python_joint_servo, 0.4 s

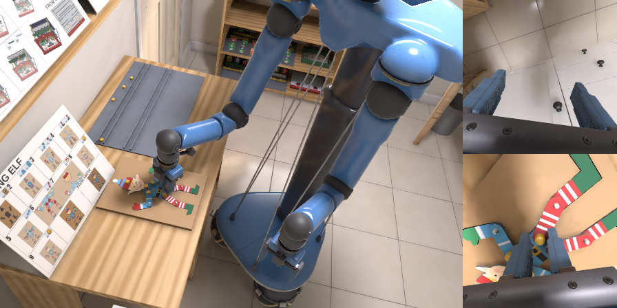R joints -11 21 89 0 -110 -1, 547 -128 33, 0 0 -100, -21 98 0, 25. L joints 15 -1 117 0 -114 0, 407 303 28, 3 1 -100, -26 97 0, 94. Torso joints 654. Base. Camera 964 578 1120, -47 -49 -74, -80 58 13
right.servo_j([-0.188, 0.366, 1.553, -0.004, -1.920, -0.023])
right.gripper.move(0.025)
left.servo_j([0.261, -0.018, 2.042, 0.001, -1.996, 0.001])
left.gripper.move(0.094)
torso.move(0.654)
base.move(0.000, 0.000, 0.000)

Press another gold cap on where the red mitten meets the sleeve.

right.servo_j([-0.189, 0.379, 1.610, -0.001, -1.980, -0.021])
